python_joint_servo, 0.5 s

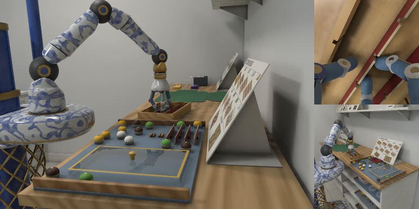R joints -33 41 0 93 1 46 44, 483 277 26, 0 1 -100, 98 -20 0, 29, tips 0 -23 146, 19 11 146, -19 11 146. Torso joints 505. Base. Camera 729 -1019 307, -20 96 -19, 98 19 -4
arm.servo_j([-0.580, 0.712, -0.006, 1.627, 0.015, 0.801, 0.768])
arm.gripper.move(0.029)
arm.move_thumb(0.000, -0.023, 0.146)
arm.move_index(0.019, 0.011, 0.146)
arm.move_middle(-0.019, 0.011, 0.146)
torso.move(0.505)
base.move(0.000, 0.000, 0.000)

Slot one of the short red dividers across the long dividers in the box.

arm.servo_j([-0.580, 0.675, -0.006, 1.623, 0.015, 0.842, 0.768])
arm.gripper.move(0.030)
arm.move_middle(-0.020, 0.012, 0.146)
